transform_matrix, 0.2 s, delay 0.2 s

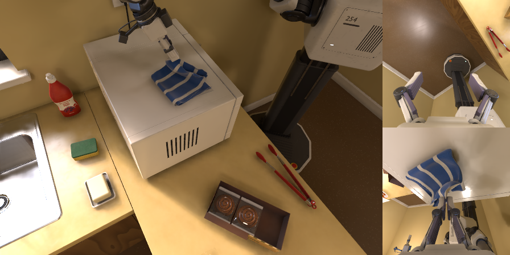R 494 -606 373, -12 44 -89, -90 -43 -9, 3. L 564 247 400, 0 0 -100, 0 -100 0, 96. Camera 1034 -418 844, -54 -12 -84, -27 96 4
right matrix: 0.422 -0.899 -0.118 0.494 -0.791 -0.429 0.436 -0.606 -0.442 -0.091 -0.892 0.373; gripper: 0.003
left matrix: 1.000 0.000 -0.002 0.564 0.000 -1.000 0.002 0.247 -0.002 -0.002 -1.000 0.400; gripper: 0.096

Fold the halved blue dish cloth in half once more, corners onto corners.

right matrix: 0.430 -0.898 -0.092 0.505 -0.801 -0.427 0.420 -0.612 -0.416 -0.107 -0.903 0.374; gripper: 0.006
left matrix: 1.000 0.000 -0.001 0.564 0.000 -1.000 0.000 0.247 -0.001 0.000 -1.000 0.400
